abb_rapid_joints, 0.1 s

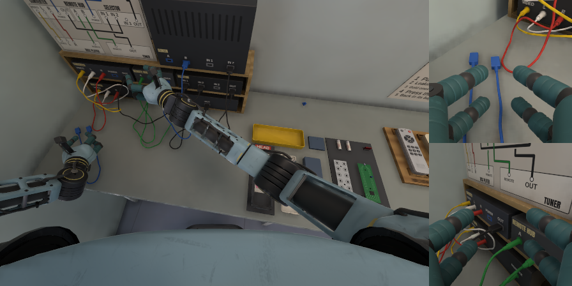R joints 38 -14 -53 61 -24 -10 136, 593 248 1016, 70 72 -4, 72 -70 0, 49, tips 19 -33 131, 19 33 131, -19 33 131, -19 -33 131. L joints 58 86 -114 116 -32 -61 -138, 440 471 865, 83 39 -40, 43 -90 1, 23, tips 19 19 131, 19 -19 131, -19 -19 131, -19 19 131. Torso joints 731. Base. Head 0 60. Camera 119 3 1414, 49 0 -87, 0 -100 0
T_ROB_R: MoveAbsJ [38.1,-13.8,-52.9,60.9,-23.5,-9.7,135.7], vmax, fine, tool0;
T_ROB_R: g_MoveTo 49.3;
T_ROB_R: Set_thumb [18.6,-32.9,131.2];
T_ROB_R: Set_index [18.6,32.5,131.0];
T_ROB_R: Set_middle [-18.6,32.7,131.2];
T_ROB_R: Set_ring [-18.6,-32.6,130.9];
T_ROB_L: MoveAbsJ [58.0,86.2,-114.0,115.9,-31.8,-60.5,-137.7], vmax, fine, tool0;
T_ROB_L: g_MoveTo 22.7;
T_ROB_L: Set_thumb [18.5,19.4,131.1];
T_ROB_L: Set_index [18.6,-19.5,130.9];
T_ROB_L: Set_middle [-18.6,-19.0,131.2];
T_ROB_L: Set_ring [-18.6,19.3,130.9];
Set_torso [731.5];
Set_base [0.0,0.0,0.0];
Set_head [0.1,60.3];

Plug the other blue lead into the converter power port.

T_ROB_R: MoveAbsJ [38.1,-13.8,-52.9,60.9,-23.5,-9.6,135.7], vmax, fine, tool0;
T_ROB_R: g_MoveTo 49.4;
T_ROB_R: Set_thumb [18.6,-32.6,131.2];
T_ROB_R: Set_index [18.6,32.0,131.0];
T_ROB_R: Set_middle [-18.6,32.4,131.2];
T_ROB_R: Set_ring [-18.6,-32.5,130.9];
T_ROB_L: MoveAbsJ [58.7,80.0,-111.9,105.9,-29.8,-59.8,-135.5], vmax, fine, tool0;
T_ROB_L: g_MoveTo 22.8;
T_ROB_L: Set_index [18.6,-19.4,131.0];
T_ROB_L: Set_middle [-18.6,-19.3,131.2];
T_ROB_L: Set_ring [-18.6,19.6,131.0];
Set_base [0.1,-0.1,0.0];
